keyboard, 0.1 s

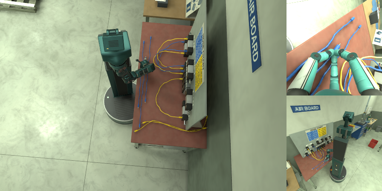R 79 2095 1037, 7 65 75, 89 -38 25, 0, tips 0 -8 154, 5 3 152, -9 5 154. Base. Camera 2122, 3 95 30, 100 -3 0

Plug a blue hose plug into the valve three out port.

> d1 w6 x1
